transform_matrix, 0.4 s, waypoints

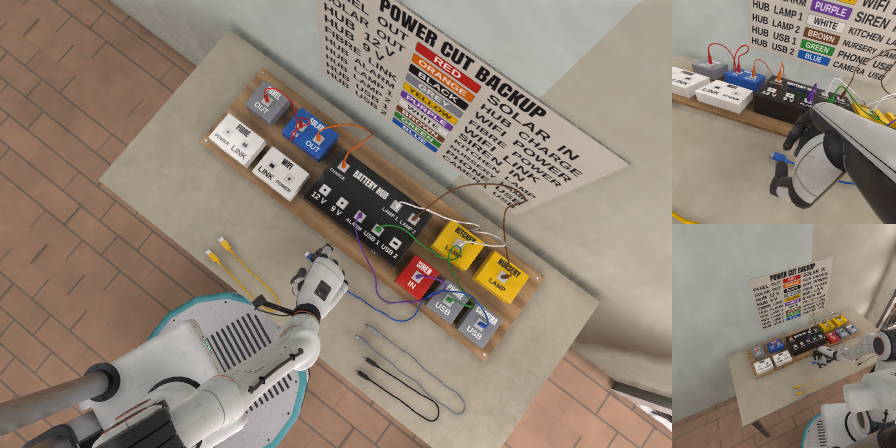R 504 153 39, -6 37 -93, 95 30 6, 11, tips 25 44 154, 25 90 157, 9 62 106, -14 57 94, -30 56 85. Base. Camera 529 49 1277, 7 13 -99, 86 -51 0
matrix: -0.302 0.952 -0.061 0.504 0.877 0.302 0.374 0.153 0.374 0.059 -0.926 0.039; gripper: 0.011; thumb: 0.025 0.044 0.154; index: 0.025 0.090 0.157; middle: 0.009 0.062 0.106; ring: -0.014 0.057 0.094; little: -0.030 0.056 0.085
base: 0.000 0.000 0.000

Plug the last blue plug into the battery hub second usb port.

matrix: -0.309 0.949 -0.065 0.523 0.874 0.311 0.373 0.161 0.374 0.058 -0.926 -0.001; gripper: 0.010; middle: 0.009 0.062 0.105; ring: -0.014 0.056 0.094; little: -0.030 0.056 0.084
